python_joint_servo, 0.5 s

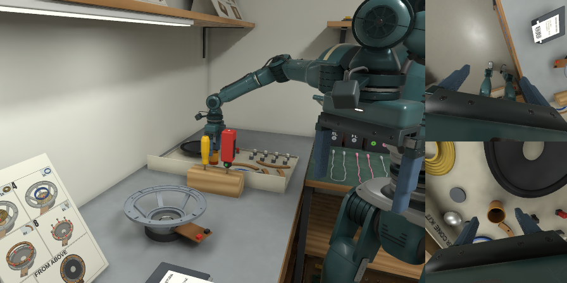R joints 86 110 -121 64 108 -60 4, 107 -743 67, 0 0 -100, -82 -57 0, 80. L joints 102 32 -84 96 -78 101 -115, 457 120 336, 0 0 -100, 0 -100 0, 110. Torso joints 469. Base. Camera 852 353 524, -53 -79 -30, -83 55 2
right.servo_j([1.502, 1.922, -2.114, 1.117, 1.891, -1.048, 0.069])
right.gripper.move(0.080)
left.servo_j([1.784, 0.567, -1.474, 1.677, -1.367, 1.759, -2.003])
left.gripper.move(0.110)
torso.move(0.469)
base.move(0.000, 0.000, 0.000)

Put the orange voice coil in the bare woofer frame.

right.servo_j([1.525, 1.898, -2.180, 1.090, 1.925, -1.014, 0.052])
